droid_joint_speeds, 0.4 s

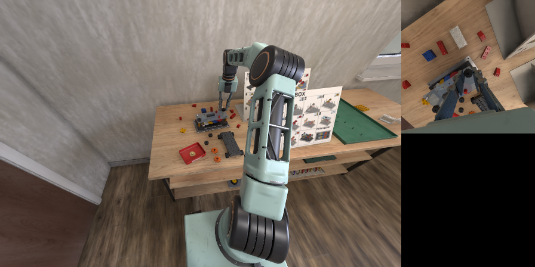R joints 23 48 24 65 -19 71 -168, 643 -109 102, 0 0 -100, -21 -98 0, 24. Torso joints 229. Base. Head -8 48. Camera -2 124 603, 66 -9 -74, -14 -99 0

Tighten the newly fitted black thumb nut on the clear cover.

[0.00, 0.00, 0.00, 0.00, 0.00, 0.00, 0.00, 0.93, 0.000, 0.000, 0.000, 0.000, 0.00, 0.00]
